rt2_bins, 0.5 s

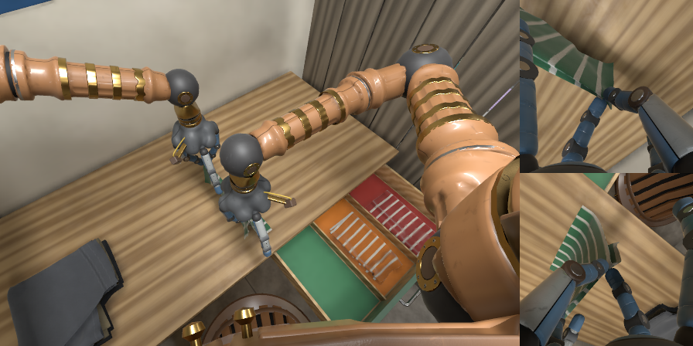R 392 -59 1069, 1 0 -100, -23 97 0, 0, tips 0 -9 180, 115 0 177, 1 11 180, -115 0 177. L 614 32 1068, 0 0 -100, -23 97 0, 1, tips 0 7 179, 126 0 173, 0 -13 179, -115 0 177. Base. Head -15 57. Camera 106 -19 1735, 52 -14 -84, -26 -97 0

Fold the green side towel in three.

0 131 95 160 128 127 130 255 128 128 128 128 128 128 128 128 128 128 128 128 130 97 161 128 128 129 255 128 128 128 128 128 128 128 128 128 128 128 128 128 128 128 128 128
